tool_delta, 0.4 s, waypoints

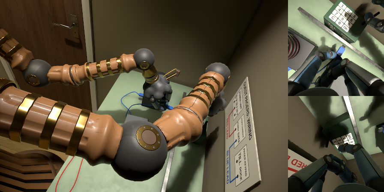R 360 651 553, 24 95 20, -2 -21 98, 0, tips 0 35 115, 22 0 179, 0 -7 140, -22 0 179. L 188 685 610, 47 88 -1, 80 -43 -42, 0, tips 0 -35 114, 11 0 178, 0 8 139, -10 1 178. Base. Camera 832, 9 72 69, 99 -13 0

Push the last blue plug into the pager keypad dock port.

R506494525t500498504i500500500m500494491r500500500 L494489522t500501505i488501493m500505492r512499493 B500500500
